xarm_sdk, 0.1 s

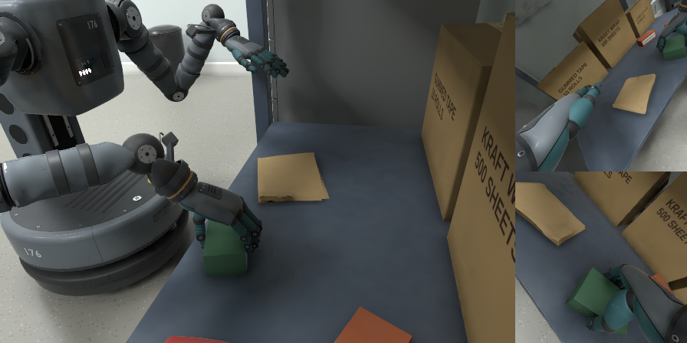R 451 -172 257, 0 0 -100, 94 34 0, 67, tips 15 5 124, 21 88 126, 4 87 126, -13 87 122, -28 86 109. L 369 275 404, 19 -9 -98, -89 40 -21, 30, tips 55 -104 74, 27 -144 97, 4 -154 102, -18 -145 97, -40 -122 85. Camera 674 -609 681, -29 81 -51, 95 29 -7
right.set_servo_cartesian([450.8, -171.9, 256.9, 180.0, 0.2, 110.1])
right.set_gripper_position(594)
right.move_thumb(15.3, 5.4, 124.4)
right.move_index(20.6, 87.7, 125.8)
right.move_middle(4.0, 87.3, 125.7)
right.move_ring(-12.9, 87.4, 121.5)
right.move_little(-27.8, 85.8, 109.0)
left.set_servo_cartesian([369.3, 275.2, 404.3, -168.0, -0.1, -114.1])
left.set_gripper_position(265)
left.move_thumb(55.1, -103.8, 74.1)
left.move_index(26.7, -143.7, 96.9)
left.move_middle(4.0, -153.8, 101.8)
left.move_ring(-17.6, -145.0, 97.5)
left.move_little(-39.7, -122.4, 85.4)

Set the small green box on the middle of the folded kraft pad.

right.set_servo_cartesian([451.0, -171.9, 257.1, 179.9, 0.2, 110.0])
right.set_gripper_position(453)
right.move_thumb(15.3, 16.4, 124.4)
right.move_index(20.6, 85.7, 125.8)
right.move_middle(4.0, 88.3, 124.7)
right.move_ring(-12.9, 85.4, 121.5)
right.move_little(-27.8, 87.8, 109.0)
left.move_thumb(56.0, -103.7, 74.0)
left.move_middle(3.9, -153.7, 101.9)
left.move_ring(-18.0, -144.8, 97.0)
left.move_little(-39.8, -122.7, 84.8)
